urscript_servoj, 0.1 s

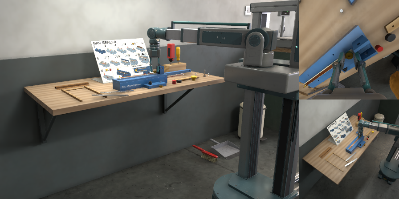R joints 71 92 87 86 0 -92 -123, 261 -597 912, 0 0 -100, -79 61 0, 26. Torso joints 630. Base. Camera 1324 870 1227, -55 -79 -27, -82 57 -1
servoj([1.2319, 1.6011, 0.087, 0.086, 0.0021, -1.6010, -2.1426])
rq_move(186)
set_torso([0.630])
set_base([0.000, 0.000, 0.0000])

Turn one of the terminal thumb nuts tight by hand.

servoj([1.2354, 1.6010, 0.087, 0.087, 0.0021, -1.6022, -2.8093])
